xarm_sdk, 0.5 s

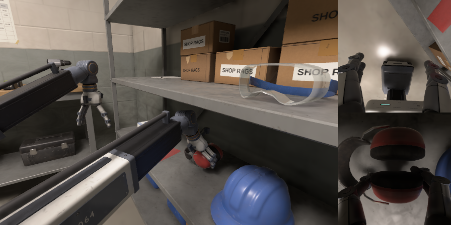R 730 -430 621, 39 -30 -87, -62 -79 0, 81, tips 0 -52 146, 12 42 146, -12 52 146. L 660 68 774, 0 0 -100, 0 -100 0, 126, tips 0 75 145, 12 -74 147, -12 -74 147. Camera 40 -444 1018, 94 24 -26, 24 -97 -1
right.set_servo_cartesian([730.1, -430.5, 620.7, -180.0, -29.5, -38.0])
right.set_gripper_position(548)
right.move_thumb(0.0, -51.7, 145.6)
right.move_index(11.5, 41.9, 146.2)
right.move_middle(-11.5, 51.6, 146.3)
left.set_servo_cartesian([660.5, 67.6, 774.5, -180.0, 0.1, 0.0])
left.set_gripper_position(850)
left.move_thumb(0.0, 75.2, 145.4)
left.move_index(11.5, -74.1, 146.5)
left.move_middle(-11.5, -74.1, 146.5)

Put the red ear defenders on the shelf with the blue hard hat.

right.set_servo_cartesian([771.1, -521.0, 598.7, -180.0, -30.0, -42.4])
right.set_gripper_position(444)
right.move_thumb(0.0, -24.6, 142.9)
right.move_index(11.5, 30.1, 145.4)
right.move_middle(-11.5, 24.6, 144.4)
left.set_servo_cartesian([660.3, 67.9, 774.5, -180.0, 0.0, 0.0])
